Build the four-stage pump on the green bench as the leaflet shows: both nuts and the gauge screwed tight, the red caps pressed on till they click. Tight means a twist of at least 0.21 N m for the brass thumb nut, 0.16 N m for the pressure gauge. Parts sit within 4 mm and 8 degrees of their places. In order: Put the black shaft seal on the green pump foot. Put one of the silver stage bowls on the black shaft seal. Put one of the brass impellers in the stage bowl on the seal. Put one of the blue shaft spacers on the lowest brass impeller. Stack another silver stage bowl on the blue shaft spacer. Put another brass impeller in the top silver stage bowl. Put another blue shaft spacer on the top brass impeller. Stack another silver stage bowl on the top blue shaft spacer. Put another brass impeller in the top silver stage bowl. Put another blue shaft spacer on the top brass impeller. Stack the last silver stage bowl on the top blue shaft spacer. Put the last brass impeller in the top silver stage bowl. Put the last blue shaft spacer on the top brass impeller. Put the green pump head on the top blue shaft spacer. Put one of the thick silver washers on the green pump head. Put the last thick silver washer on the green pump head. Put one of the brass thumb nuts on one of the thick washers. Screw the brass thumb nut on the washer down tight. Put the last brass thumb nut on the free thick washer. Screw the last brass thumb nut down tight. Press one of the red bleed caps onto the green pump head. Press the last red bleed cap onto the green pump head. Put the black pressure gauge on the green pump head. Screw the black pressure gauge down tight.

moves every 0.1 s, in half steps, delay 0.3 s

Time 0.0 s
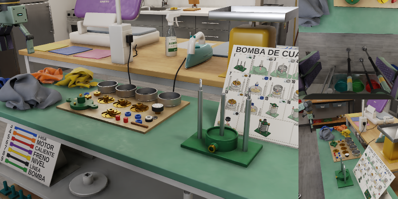C521 R392553509500600500583500444120e317529476

hold
B504497500
B514490498
B527481497
B538473496
B544468495
B543469495
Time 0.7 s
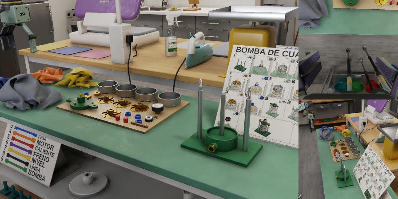C521 R396553510501600500583500444120e320529477

B539472495
B529479497
B518487498
hold
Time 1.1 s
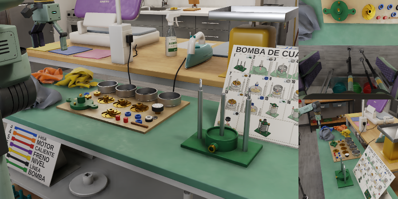C521 R420553518500600500582500443120e341529485

hold
hold
hold
hold
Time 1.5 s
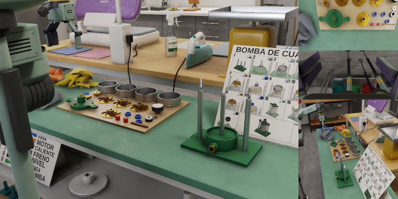C521 R428553520500600500582500442120e352529489

hold
hold
R524516497502508496460
R550534493505518490460
R571548493508526488460
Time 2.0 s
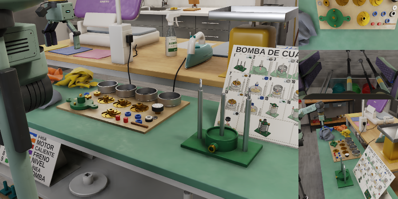C521 R428553520500600500582500442120e351529489

R583554494508530485500e518536545
R590556493508532482500e524534545
R593556493510534481500
R588556491510534481500
